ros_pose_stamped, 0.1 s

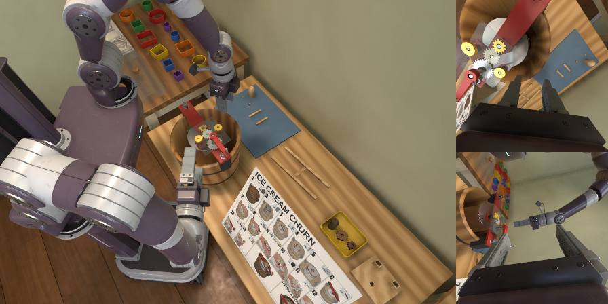R 331 -36 391, -6 100 0, 0 0 100, 94. L 380 239 298, 0 -1 -100, 32 95 -1, 43. Base. Camera 504 -405 1078, -11 50 -86, 99 9 -8
right_pose: {position: {x: 0.3310, y: -0.0360, z: 0.3913}, orientation: {x: 0.022, y: -0.706, z: -0.708, w: 0.021}}
right_gripper: {position: 0.0940}
left_pose: {position: {x: 0.3799, y: 0.2392, z: 0.2984}, orientation: {x: -0.165, y: -0.986, z: 0.006, w: 0.002}}
left_gripper: {position: 0.0428}
base: {forward: 0.0000, left: 0.0000, turn_left: 0.000}

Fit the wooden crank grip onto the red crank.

right_pose: {position: {x: 0.3308, y: -0.0359, z: 0.3913}, orientation: {x: 0.022, y: -0.706, z: -0.708, w: 0.022}}
left_pose: {position: {x: 0.3926, y: 0.2952, z: 0.2591}, orientation: {x: -0.040, y: -0.999, z: 0.000, w: -0.001}}
